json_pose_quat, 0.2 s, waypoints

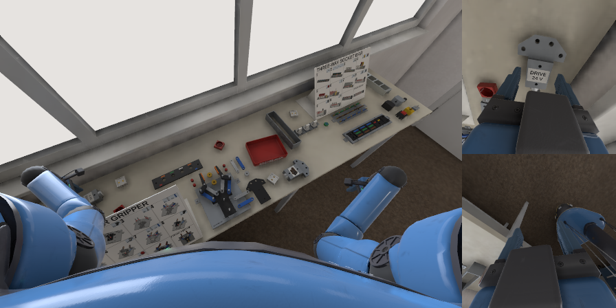R 361 -514 95, 0 0 -100, -100 5 0, 72. L 349 675 66, 0 0 -100, 79 61 0, 72. Base. Camera 98 2 886, 51 1 -86, 2 -100 0
{"right": {"position": [0.361, -0.514, 0.095], "rotation": [0.000, 0.690, -0.724, -0.002], "gripper": 0.072}, "left": {"position": [0.349, 0.675, 0.066], "rotation": [0.001, -0.442, -0.897, -0.001], "gripper": 0.072}, "base": [0.000, 0.000, 0.000]}

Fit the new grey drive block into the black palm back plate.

{"left": {"position": [0.350, 0.673, 0.051]}}
